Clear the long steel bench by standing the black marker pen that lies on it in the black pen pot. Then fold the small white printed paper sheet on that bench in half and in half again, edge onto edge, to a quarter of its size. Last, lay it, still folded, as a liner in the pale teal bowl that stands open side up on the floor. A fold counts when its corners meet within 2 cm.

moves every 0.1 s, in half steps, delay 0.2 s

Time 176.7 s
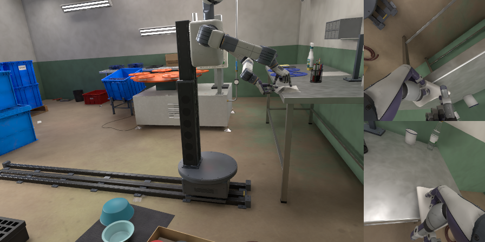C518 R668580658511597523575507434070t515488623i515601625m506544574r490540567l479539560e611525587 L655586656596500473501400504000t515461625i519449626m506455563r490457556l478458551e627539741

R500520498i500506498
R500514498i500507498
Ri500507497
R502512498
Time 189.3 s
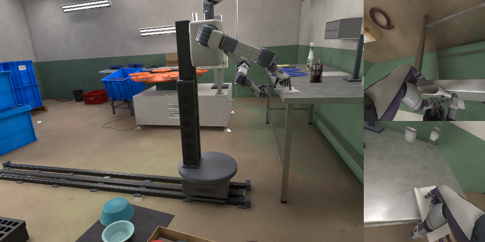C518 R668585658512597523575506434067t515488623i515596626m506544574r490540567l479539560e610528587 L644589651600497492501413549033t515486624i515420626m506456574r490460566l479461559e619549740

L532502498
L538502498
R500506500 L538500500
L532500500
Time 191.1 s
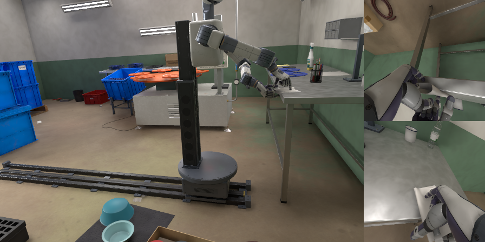C518 R668585658512597523575506434067t515488623i515596626m506544574r490540567l479539560e610528587 L655589651600497494501418557033t515486624i515420626m506456574r490460566l479461559e620547742

hold
Ri500501499
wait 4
Ri500499501
Ri500498501
hold
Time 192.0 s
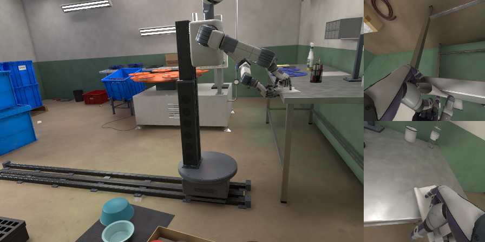C518 R668585658512597523575506434068t515488623i516597625m506544574r490540567l479539560e610528587 L655589651600497494501418557033t515486624i515420626m506456574r490460566l479461559e620547742

Ri500498500
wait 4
Ri500497501
hold
hold
Lt500494500i500505500
hold
Lt500494500i500505500
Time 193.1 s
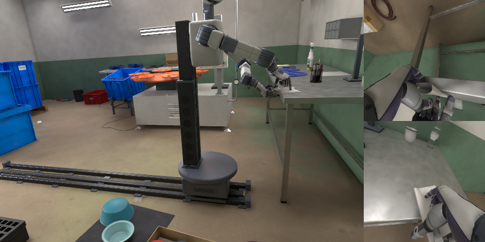C518 R668585658512597523575506434067t515488623i516596626m506544574r490540567l479539560e610528587 L655589651600497494501418557033t515486624i515420626m506456574r490460566l479461559e620547742

Ri499498500 Lt500496500i500506500
Lt500497500i500506500
Lt500497500i500506500
Lt500497500i500506500
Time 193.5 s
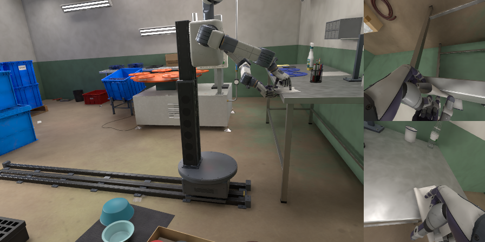C518 R668585658512597523575506434067t515488623i515596626m506544574r490540567l479539560e610528587 L655589651600497494501418557023t515480624i515427626m506456574r490460566l479461559e620547742

Lt500496500i500506500
Lt500496500i500506500
Ri500497501 Lt499496500i500506500
Lt499496500i500506500
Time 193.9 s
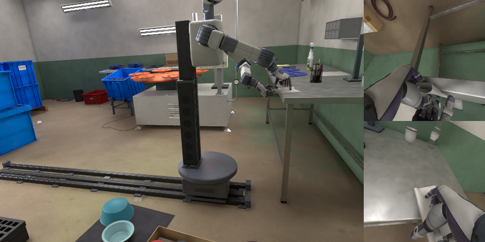C518 R668585658512597523575506434067t515488623i515596626m506544574r490540567l479539560e610528587 L655589651600497494501418557016t515476624i515434626m507456574r490460566l479461559e620547742

Lt500496500i501506500
Lt500496500i501507500
Lt500495500i501507500
Ri500498500 Lt500495500i501507499
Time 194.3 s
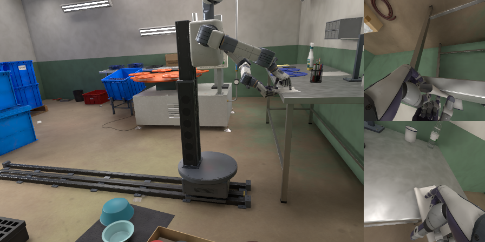C518 R668585658512597523575506434067t515488623i515596626m506544574r490540567l479539560e610528587 L655589651600497494501418557008t515472624i516441626m507456574r490460566l479461559e620547742

Lt500495500i501507498
Ri500499500 Lt500495500i501507498
Lt500495500i500504499
Lt500494500
